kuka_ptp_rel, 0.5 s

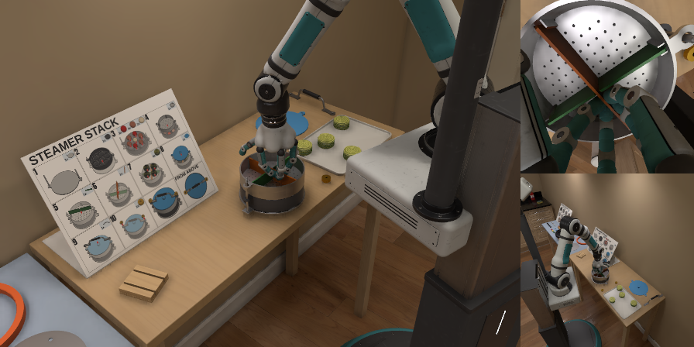R joints -36 24 126 -4 33 -158, 392 231 969, -2 -6 -100, -96 -29 4, 80, tips 0 -119 127, 7 -4 145, 8 9 149, -8 9 149, -7 -4 145. Torso joints 774. Base. Camera -522 874 1763, 68 -44 -58, -55 -83 -2

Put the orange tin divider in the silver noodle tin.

GRIP(91.1)
SET_index({index_x 20.5, index_y -6.4, index_z 8.0})
SET_middle({middle_x 9.2, middle_y 11.8, middle_z 3.3})
SET_ring({ring_x -9.2, ring_y 12.8, ring_z 3.3})
SET_little({little_x -20.3, little_y -6.5, little_z 7.7})
